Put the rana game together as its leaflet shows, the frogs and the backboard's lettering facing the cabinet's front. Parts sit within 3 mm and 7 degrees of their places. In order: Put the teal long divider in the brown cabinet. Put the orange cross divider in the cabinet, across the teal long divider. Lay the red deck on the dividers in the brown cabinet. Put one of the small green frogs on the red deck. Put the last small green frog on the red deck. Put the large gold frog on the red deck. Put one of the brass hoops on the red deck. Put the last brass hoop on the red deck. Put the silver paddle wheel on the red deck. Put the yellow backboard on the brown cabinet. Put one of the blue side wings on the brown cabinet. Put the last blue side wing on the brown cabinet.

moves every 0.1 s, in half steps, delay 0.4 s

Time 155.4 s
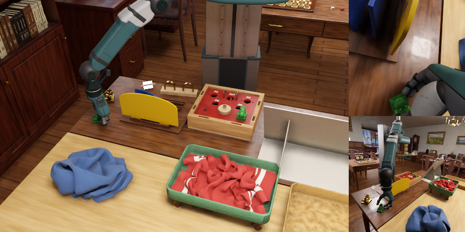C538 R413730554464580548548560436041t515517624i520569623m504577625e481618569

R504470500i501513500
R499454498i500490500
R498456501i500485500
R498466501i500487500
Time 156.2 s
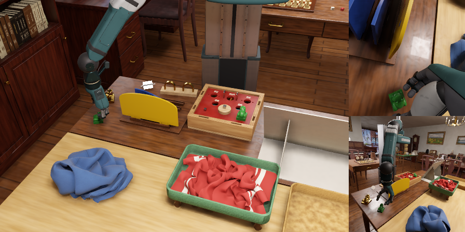C538 R413720554463580548548560436046t515517624i521580625m504576625e475601567

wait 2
R497496499499514503500t500495500i500505500m500505500
R497492497497530508500
R497488497493548514500
R497488497490560517500
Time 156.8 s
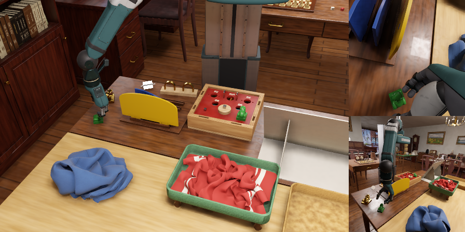C538 R413719554464580548548560436044t515517624i521576626m504576625e474598567

R495492498486568519500
R494496500482572518500
R491498499479574517500
R493500499476572516500
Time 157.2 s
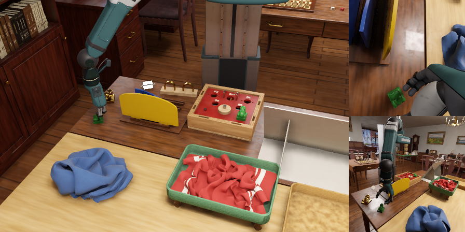C538 R412717554469579553531561427053t515513624i521581626m504581625e474594567

R494500500474572517500
R494502502472572516500
R493502503467572515500
R493504505465570514500
